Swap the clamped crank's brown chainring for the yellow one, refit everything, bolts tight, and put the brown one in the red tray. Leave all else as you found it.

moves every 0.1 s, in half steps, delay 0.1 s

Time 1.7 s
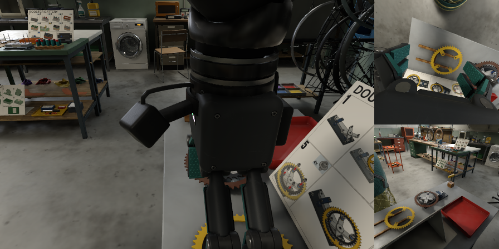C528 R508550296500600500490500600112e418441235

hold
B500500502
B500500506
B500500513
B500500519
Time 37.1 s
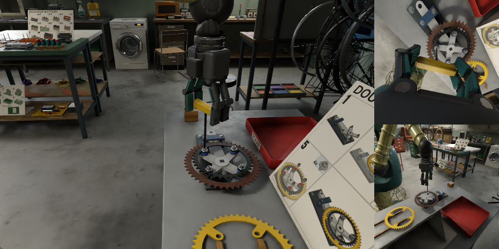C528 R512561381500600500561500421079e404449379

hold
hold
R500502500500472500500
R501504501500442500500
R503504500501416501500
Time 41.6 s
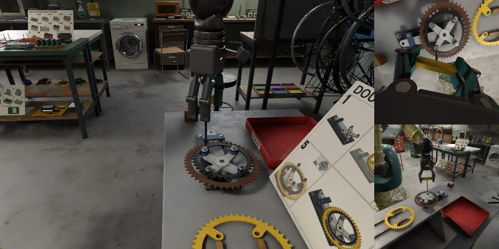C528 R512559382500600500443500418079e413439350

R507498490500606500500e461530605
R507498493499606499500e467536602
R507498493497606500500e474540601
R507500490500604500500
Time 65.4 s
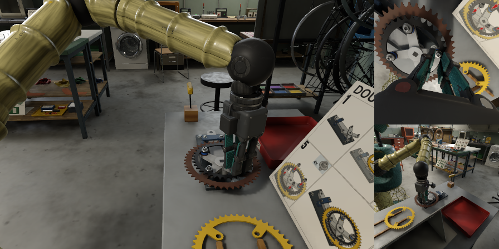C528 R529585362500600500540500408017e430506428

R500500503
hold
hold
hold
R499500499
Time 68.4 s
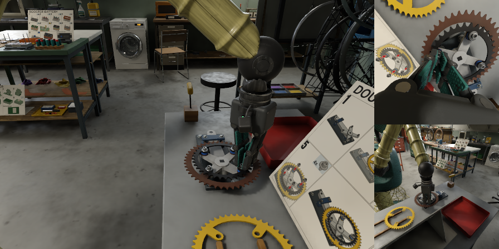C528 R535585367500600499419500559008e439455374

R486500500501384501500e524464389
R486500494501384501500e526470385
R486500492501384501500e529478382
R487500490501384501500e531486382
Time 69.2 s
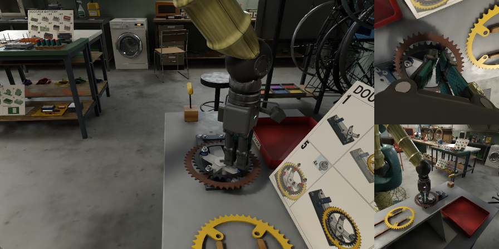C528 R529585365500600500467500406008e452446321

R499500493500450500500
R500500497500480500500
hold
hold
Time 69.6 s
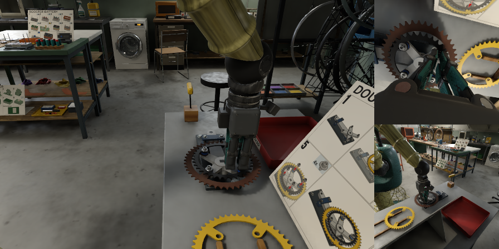C528 R529585364500600500499500400008e454447313

R501500504500536500509e485492544
R502500510500572500500
R504500513499598501500
R506500511500612500500e464496613
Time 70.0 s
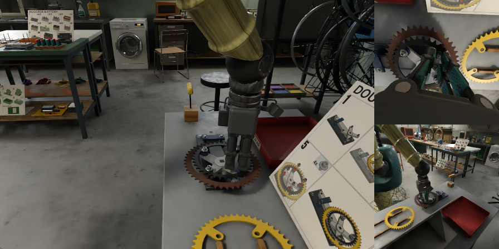C528 R529585365500600500464500407017e450446326

R510500510500616500500e463502621
R509498511500616500500
R511500508500616500500
R514500503500616500500e476524613
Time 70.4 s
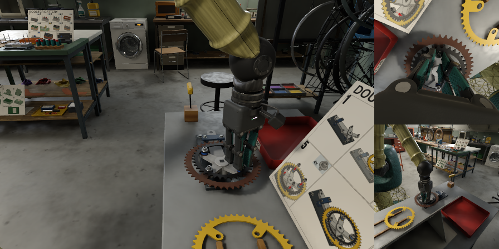C528 R531585368500600500405500468017e443447351

R516500498500616500500
R513500498499616499500
R510500493499616501500e481544602
R511500489500614500500e485550601
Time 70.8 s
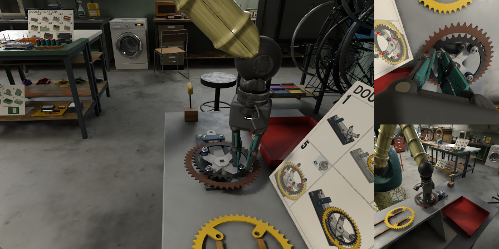C528 R534585367500600500416500554017e439455374

R508500489500614500500e488552592
R506500489500616500500e491554586
R503500486500616500500e492556582
R500500483500616500500e494558575
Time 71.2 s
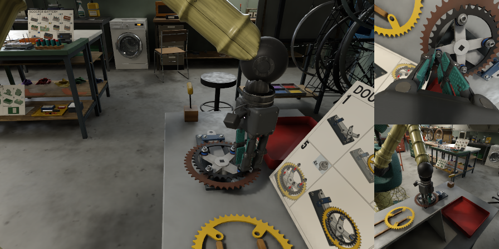C528 R536585365500600501488499599017e436467394

R497500483499616501500e494560569
R493500485499616501500e494560567
R489500489500616500500e492560562
R486500492500614500500e491560558
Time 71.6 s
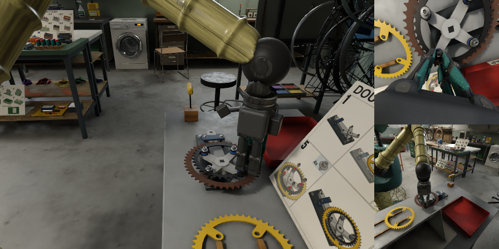C528 R535585361500600500569500572017e435480408

R486500494500612500500e492558551
R487500496500612500500e492556548
R484500499499612501500e492558545
R484500502499610501500e492558543
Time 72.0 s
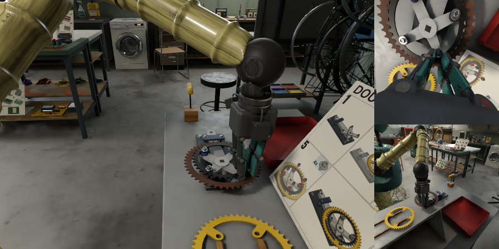C528 R533584360500600500600500494017e433493419

R487500504500608500500e492554537
R489500509500606500500e492552534
R492502509500594500500e493548530
R494502509500578500500e495538523
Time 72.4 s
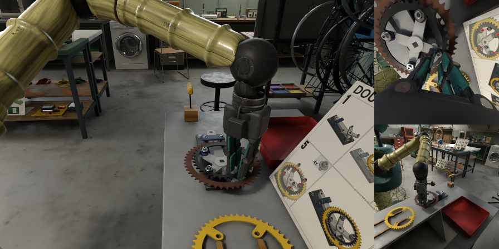C528 R530585361500600500565500424017e431504427

R494500506500550500500e494524514
R496500501500520500500
R499500499
R500500500
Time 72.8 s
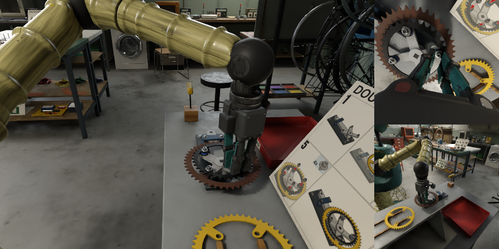C528 R529585362500600500539500408017e430507428

R500498503500500500490
R501498499500478500500
R504498493500446500500e508474483
R507498493500418500500e508464477
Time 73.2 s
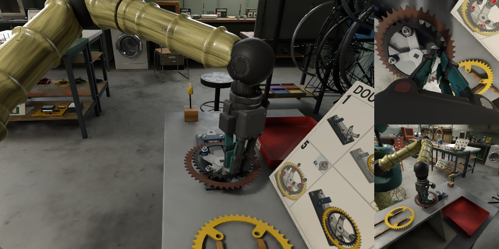C528 R530585362500600500550500413009e431504427

R510498493500402500500e505452472
R511498491500394500497e510446465
R514498494500392500500e511444460
R514498497501390499500e510442456
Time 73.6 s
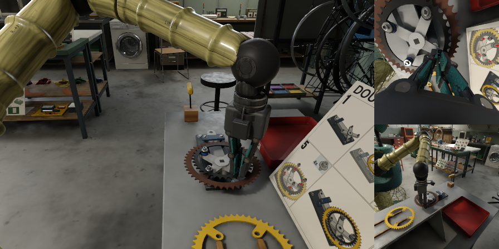C528 R532585361500600500595500470009e433494420

R514498500501388499500e509442453
R514498503500388500500e509442450
R514498506500388500500e509442448
R511498508501386499500e507440442
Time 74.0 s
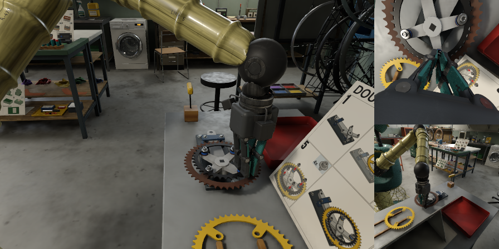C528 R535585361499600499586501552009e435481409

R509498511501384499500e505438438
R506498511503384500500e506438433
R503500514503384500500e506438428
R499500513501384499500e506440422
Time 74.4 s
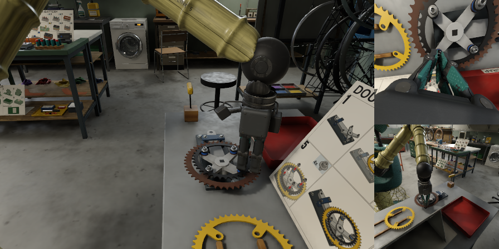C528 R536585363500600500515500599009e436468396

R496500513500384500500e508442418
R493500513501384501500e512444411
R490500510501384501500e515446405
R489498509503384500500e515450399
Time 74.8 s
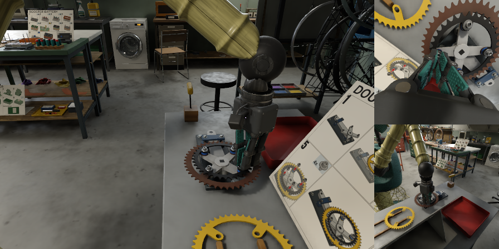C528 R535585366500600499432501574009e438457378

R487498504501384501500e519454395
R486498503501384501500e522460392
R487500499501384501500e524466387
R487500496501384501500e527474384
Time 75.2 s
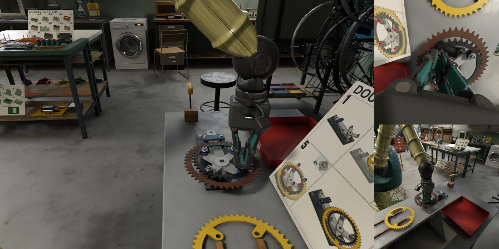C528 R532585368501600499400500494009e442448355

R487500493501384501500e530482384
R489500492501386501500e533488381
R491500489501386501500e537496379
R493500487500390503500e537504385
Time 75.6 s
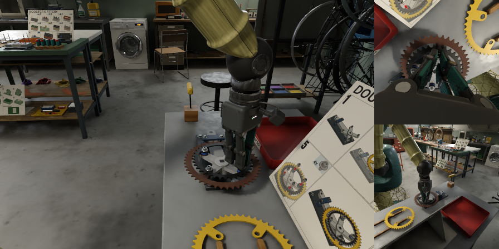C528 R530585366501600499441500419009e448445331

R496500490500410503500e533508406
R499500493501438501500e523510433
R499500496501468501500
hold
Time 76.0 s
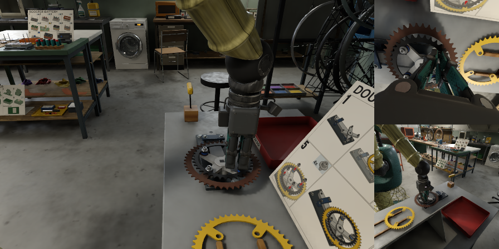C528 R529584364500600500497500400008e453447316

R499500501
R500500500
R500500500500512500509
R500500506500542500500
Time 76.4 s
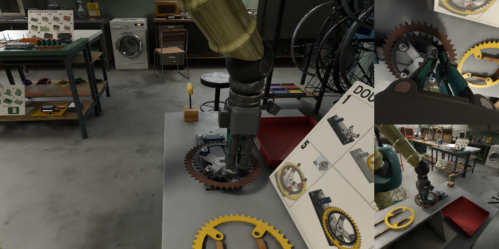C528 R529584364500600500497500400008e453447316

R500500508500572500500
R504500513500596500500e470492599
R507498513500610500500e466498615
R509498511500616500500e467506616
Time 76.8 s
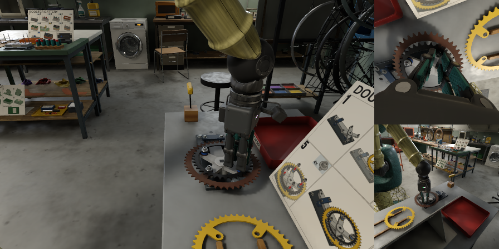C528 R530584366500600500442500419017e449445329

R510500507500616500500e470512613
R513500504500614500500e473520611
R513500504500614500500
R514498503500614500500
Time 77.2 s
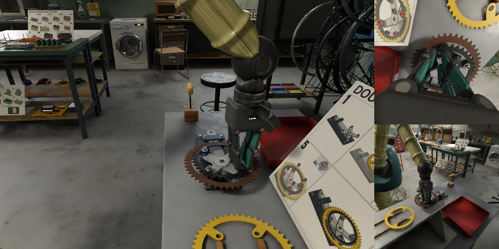C528 R532585367500600501400500493017e442448354

R514498497500614500500e481538605
R511500491499614501500
R510502490499614501500
R510502487499614499500e489552591
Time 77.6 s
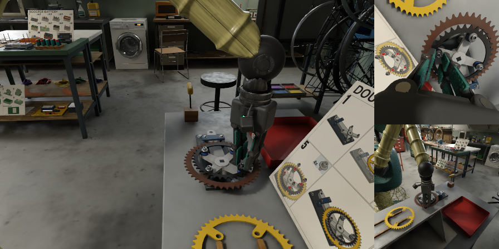C528 R536584366500600500439499580017e438459381

R506500486499614499500e488558589
R501498487500614500500e491558581
R498500484500616500500e494558572
R496500484500616500500e495558568
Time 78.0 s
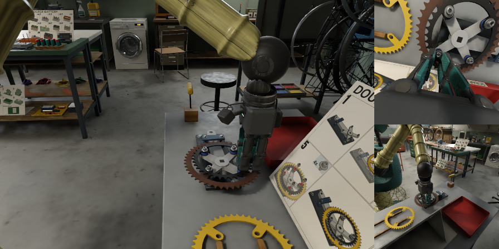C528 R536584363500600500522500597017e436471399

R491500486500614500500e493560564
R489500489500614500500e495560559
R487500490500614500500e495560554
R489500494500612500500e493560550
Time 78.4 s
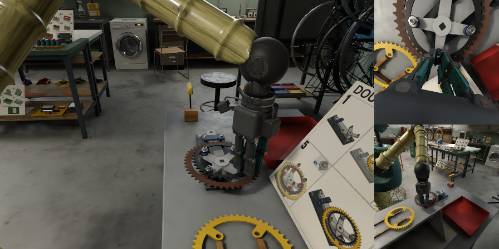C528 R534584361501600500589499545017e434484412

R486500497499610501500e493558547
R486500500499610501500e493556544
R486500503500610500500e493556541
R486502506500608500500e492556537
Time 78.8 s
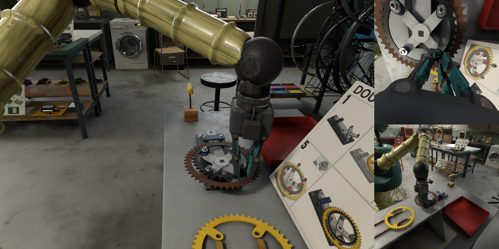C528 R532584361500600500593500464017e432497422

R487500507500604500500e493552533
R492500506500590500500e495544526
R494500506500572500500e496534518
R496500504500544500500e499520510
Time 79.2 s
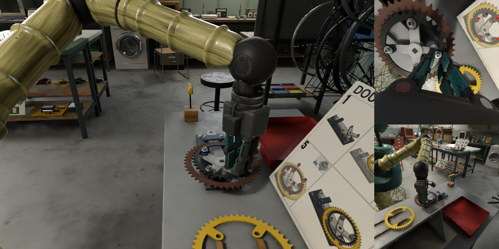C528 R530584362500600500550500413017e431506428

hold
R499500501
hold
R500500500500498500490
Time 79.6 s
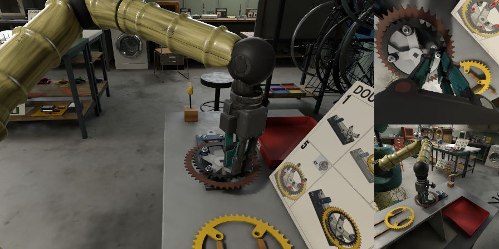C528 R530584362500600500543500410017e431507428

R501500496500472500500
R503500491500440500500e506472483
R507500490500416500500e508462477
R510500490500402500500e510454470
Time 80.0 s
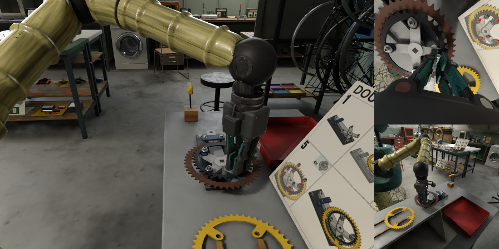C528 R530585361500600500575500434009e431502425

R511500491500394500500e510448465
R513498493500390500500e510446462
R514498497500390500500e510444459
R514498500500390500500e508444455
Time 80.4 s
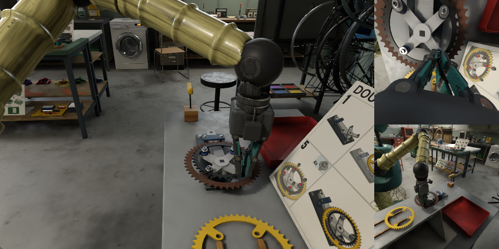C528 R533585361500600500600500509009e434490417

R514498503500390500500e508444452
R513498504501388499500e507442448
R511498508501386499500e505438443
R509498511501384499500e504438439
